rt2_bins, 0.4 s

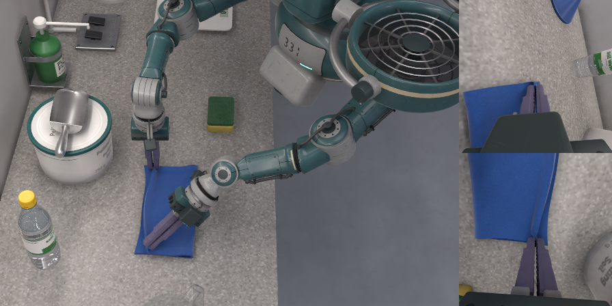R 433 -150 24, 0 1 -100, 73 -68 0, 3. L 578 17 29, 72 -24 -66, 44 -58 69, 2. Camera 1048 695 1278, -46 -45 -76, -72 69 3

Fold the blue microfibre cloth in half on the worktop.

0 133 124 128 128 128 128 238 132 123 128 128 128 128 255
